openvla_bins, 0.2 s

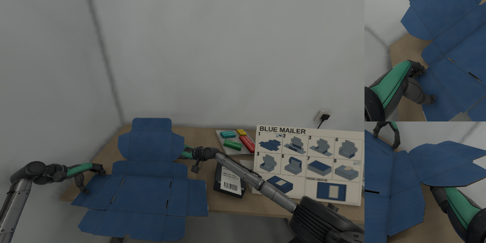R -26 219 660, -32 70 63, -78 -57 24, 28, tips 56 104 75, 26 140 101, 4 153 102, -17 145 97, -40 123 85. L -396 276 552, 22 86 46, -28 51 -82, 70, tips 16 -6 125, 21 -91 125, 4 -91 125, -13 -91 122, -28 -92 108. Base. Camera 1289, 1 -87 -50

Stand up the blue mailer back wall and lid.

122 127 103 129 108 115 76 128 128 128 128 128 128 128 128 128 128 128 128 128 128 128 128 128 128 128 128 128 236 128 128 128 128 128 128 128 128 128 128 128 128 128 128 128 128 128 128
